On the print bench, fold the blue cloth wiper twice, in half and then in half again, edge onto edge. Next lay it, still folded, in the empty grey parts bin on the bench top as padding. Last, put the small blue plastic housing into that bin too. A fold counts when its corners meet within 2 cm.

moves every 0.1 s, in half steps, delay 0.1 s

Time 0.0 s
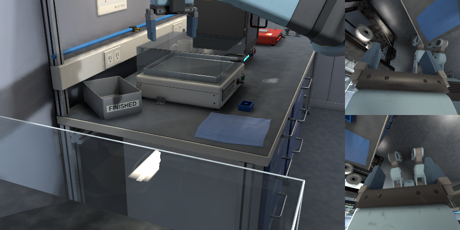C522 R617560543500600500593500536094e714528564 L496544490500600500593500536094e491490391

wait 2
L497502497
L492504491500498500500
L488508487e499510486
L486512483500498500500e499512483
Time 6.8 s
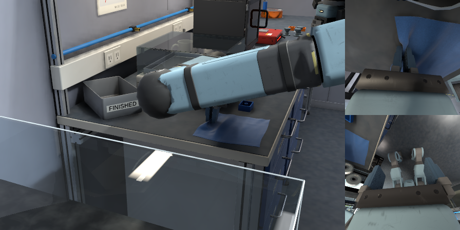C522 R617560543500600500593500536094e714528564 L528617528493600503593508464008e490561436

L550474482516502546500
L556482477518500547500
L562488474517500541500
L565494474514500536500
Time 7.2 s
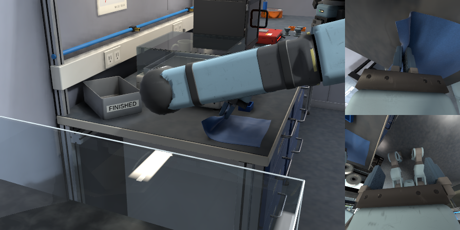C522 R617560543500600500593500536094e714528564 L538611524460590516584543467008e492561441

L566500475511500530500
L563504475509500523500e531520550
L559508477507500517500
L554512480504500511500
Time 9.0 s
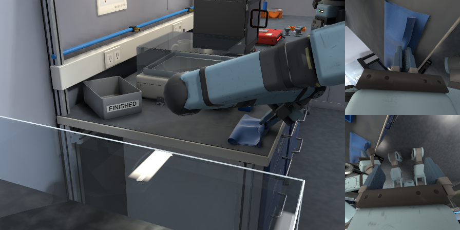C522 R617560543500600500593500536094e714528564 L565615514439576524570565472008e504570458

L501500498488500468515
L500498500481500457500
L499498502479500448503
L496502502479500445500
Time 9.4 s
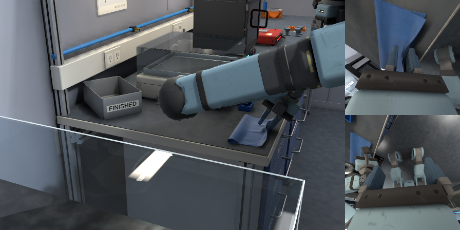C522 R617560543500600500593500536094e714528564 L566615513456588517582547468023e500570452

L499506502481500449500
L514508499486500464500
L531506498491500479500
L544504495
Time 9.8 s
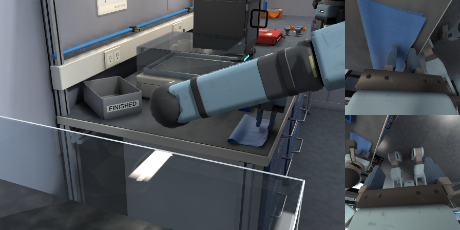C522 R617560543500600500593500535094e714528564 L567616514496600502593505463026e497571443

L546496495500500497504e515508526
L531468498500494500500e508492525
L511442502500486500500
L498450509500468500500
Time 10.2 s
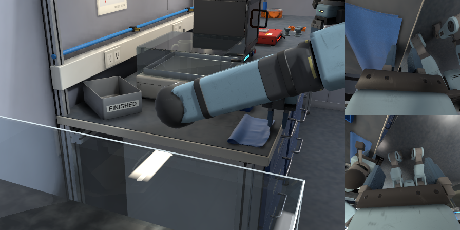C522 R617560543500600500593500536094e714528564 L575613513500600500594500465030e499572448

L490474515500450500500
L487490518500442500500
L487496518500442500503
L487496518500442500500
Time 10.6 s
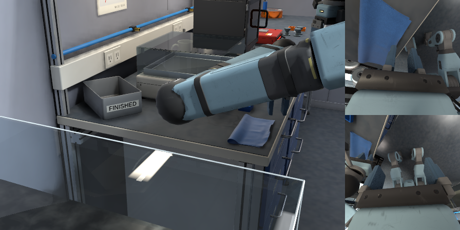C522 R617560543500600500593500535094e714528564 L574606516500600500600500498030e500571449

L487496518500442500500
L487496518500442500500
L487498518500442500500e503506503
L487498518500442500500e503504503
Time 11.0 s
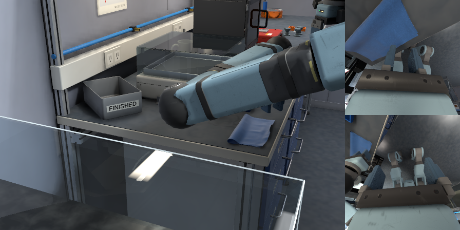C522 R617560543500600500593500536094e714528564 L571605520500600500590500543033e501574450

L487496518500442500500
L487496518500442500500
L487498518502442501500
L490498515502450501500
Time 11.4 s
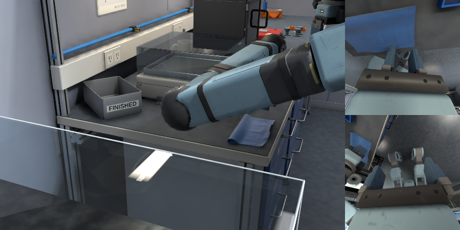C522 R617560543500600500593500536094e714528564 L568604524500600500562500578033e502576450

L492498512500462500500
L496498505500480500500
hold
L500500500
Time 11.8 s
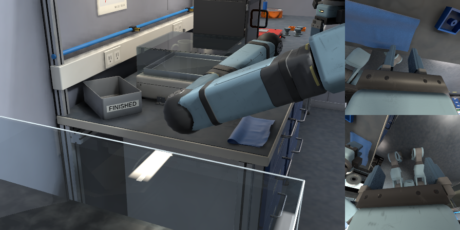C522 R617560543500600500593500536094e714528564 L566604526500600500537500593033e504578451

L500500500500500500500
L500502503
L502510507
L504522514500504500500
L506536521
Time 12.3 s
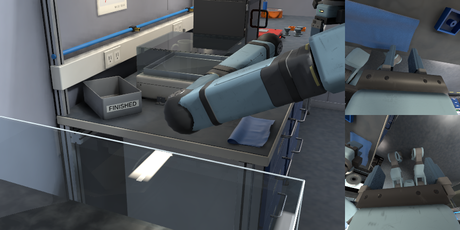C522 R617560543500600500593500536094e714528564 L567605527500600500537500593033e504578451

L506548524500504500500
L504546517
L501538508
L500530503e500504497
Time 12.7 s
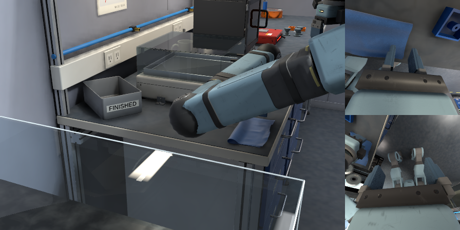C522 R617560543500600500593500536094e714528564 L568614531500600499539501592033e507581453

L500522500
L500512500
hold
hold
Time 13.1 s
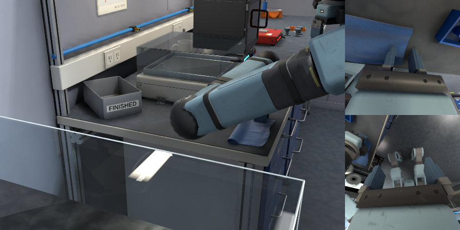C522 R617560543500600500593500536094e714528564 L568618532500600500539500592033e507582452

L500504497501502498490
L498504496501502498480
L497504495
L497504495500498500494
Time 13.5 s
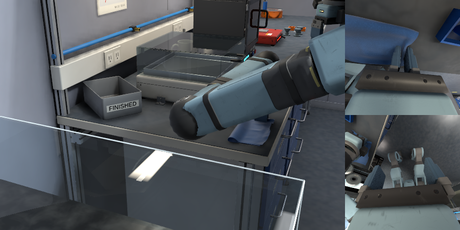C522 R617560543500600500593500536094e714528564 L568618531500600500540500591013e507582452

L497504495500498500494
L497504495500500500500
L495504493
L497502492
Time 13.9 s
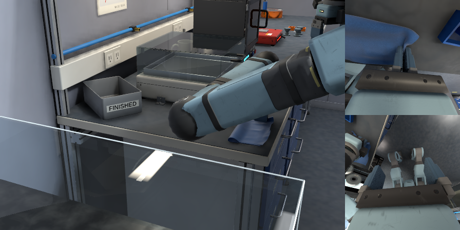C522 R617560543500600500593500536094e714528564 L567618530500600500540500592006e506582451

L497490492505500497490
L498474490512500495500
L494450482523500491500
L490432475530500486500
